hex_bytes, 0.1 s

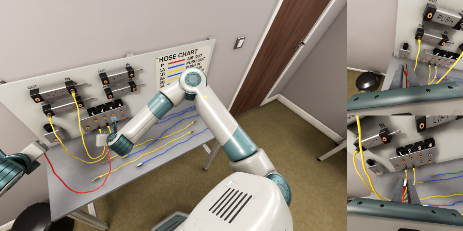R -290 677 439, -53 65 55, 85 39 36, 14. L -494 604 317, -33 68 66, 69 -30 65, 14. Base. Camera 868, 5 75 65, 100 -6 0

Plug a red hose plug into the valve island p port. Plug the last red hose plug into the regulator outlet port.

8117A89088347F37DCFF67F380980077F7C0824FFF800800800
